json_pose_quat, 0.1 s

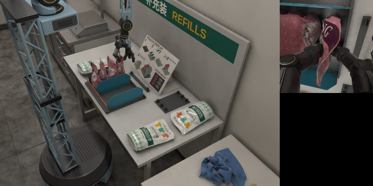R 495 -12 193, -20 -1 -98, 98 -9 -20, 1, tips 0 -13 175, 30 95 176, 0 11 178, -30 95 176. Camera -361 -1431 1301, 44 61 -66, 81 -59 0
{"arm": {"position": [0.495, -0.012, 0.193], "rotation": [0.066, -0.734, -0.671, 0.076], "gripper": 0.001, "thumb": [0.000, -0.013, 0.175], "index": [0.030, 0.095, 0.176], "middle": [0.000, 0.011, 0.178], "ring": [-0.030, 0.095, 0.176]}}

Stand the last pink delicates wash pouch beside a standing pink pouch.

{"arm": {"position": [0.497, -0.012, 0.194], "gripper": 0.003, "thumb": [0.000, -0.018, 0.175], "index": [0.030, 0.117, 0.164], "middle": [0.000, 0.014, 0.177], "ring": [-0.030, 0.112, 0.167]}}
